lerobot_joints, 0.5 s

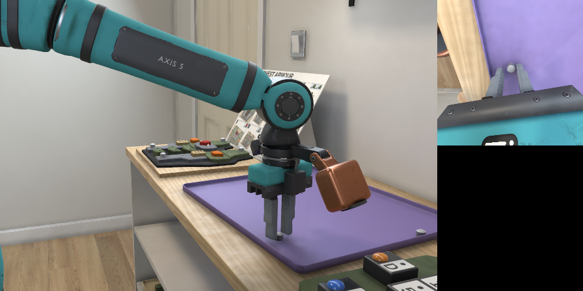R joints 1 -5 116 0 70 60, 583 -13 25, 0 0 -100, 88 47 0, 26. Base. Camera 372 -739 333, 14 97 -21, 99 -14 0
{"j1.pos": 1.5, "j2.pos": -5.4, "j3.pos": 115.5, "j4.pos": 0.1, "j5.pos": 69.8, "j6.pos": 60.3, "grip.pos": 24, "forward.pos": 0.0, "left.pos": 0.0, "turn_left.pos": 0.0}

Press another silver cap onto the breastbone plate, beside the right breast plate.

{"j1.pos": 1.4, "j2.pos": -5.1, "j3.pos": 116.1, "j4.pos": 0.1, "j5.pos": 69.1, "j6.pos": 60.3, "grip.pos": 6, "forward.pos": 0.1, "left.pos": 0.2, "turn_left.pos": 0.0}
